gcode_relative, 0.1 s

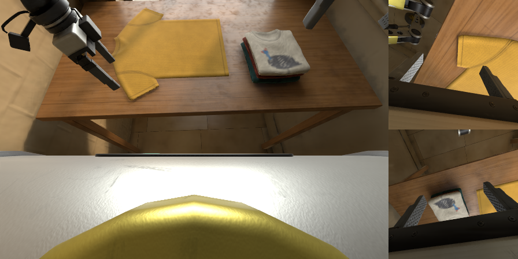R 326 -239 1101, 0 0 -100, 0 100 0, 110. L 384 231 938, -4 -23 -97, 92 37 -12, 110. Base. Head 0 69. Camera 96 0 1228, 36 0 -93, 0 -100 0

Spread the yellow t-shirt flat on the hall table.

T2 G91 G1 X2.4 Y-3.0 Z-1.2 A2.0 B-0.5 C-3.2 S110.0
